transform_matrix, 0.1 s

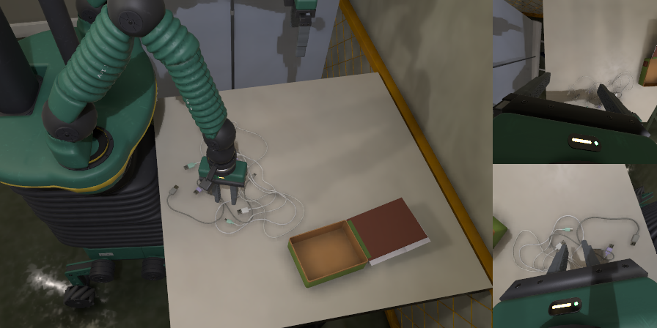R 384 -236 838, 3 -1 -100, -97 23 -3, 33. L 584 83 1103, 0 0 -100, 0 -100 0, 110. Base. Camera 389 -831 1809, 5 59 -81, 100 -6 2
right matrix: -0.233 -0.972 0.033 0.384 -0.972 0.233 -0.009 -0.236 0.001 -0.034 -0.999 0.838; gripper: 0.033
left matrix: 1.000 0.000 -0.002 0.584 0.000 -1.000 0.001 0.083 -0.002 -0.001 -1.000 1.103; gripper: 0.110
base: 0.000 0.000 0.000

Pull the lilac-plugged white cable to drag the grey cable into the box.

right matrix: -0.250 -0.959 0.131 0.384 -0.968 0.247 -0.037 -0.240 0.004 -0.136 -0.991 0.824
left matrix: 1.000 0.000 -0.002 0.584 0.000 -1.000 0.000 0.083 -0.002 0.000 -1.000 1.103
